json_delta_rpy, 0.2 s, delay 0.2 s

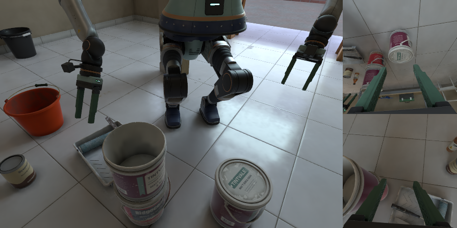R 389 -491 414, 48 -25 -84, -64 -76 -13, 60. L 367 265 470, 42 -48 -77, 75 66 0, 60. Camera 916 -275 819, -77 11 -62, 14 99 0

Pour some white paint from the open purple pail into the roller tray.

{"right": {"position": {"x": 25.1, "y": 22.2, "z": 4.4}, "rotation": {"roll": -1.8, "pitch": 0.2, "yaw": 7.7}}}
